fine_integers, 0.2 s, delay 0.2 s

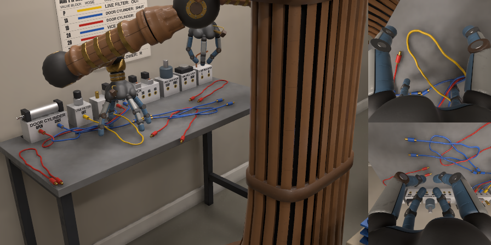R 573 -244 215, 11 1 -99, 70 71 8, 33, tips 0 -26 179, 26 0 179, 0 26 179, -26 0 179. L 566 192 45, -24 9 -97, 3 100 8, 195, tips 0 110 179, 110 0 179, 0 -109 179, -116 -3 176. Base. Camera -836 1109 766, 69 -60 -40, -67 -74 -4
57290,-24413,21483,11555,28156,749,3277,0,-2609,17863,2639,-41,17907,2,2627,17902,-2639,-40,17907,56577,19232,4498,-280,-28982,-1262,19540,0,11021,17907,10979,-27,17929,14,-10948,17915,-11637,-293,17568,0,0,0

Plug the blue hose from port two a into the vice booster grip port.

57264,-24396,21504,11551,28148,729,3294,0,-2574,17894,2651,-49,17904,1,2667,17923,-2650,-48,17904,57802,19324,4808,-69,-28890,-1304,19540,0,11010,17912,10938,-27,17952,14,-10971,17927,-9447,553,18417,-12,6,3
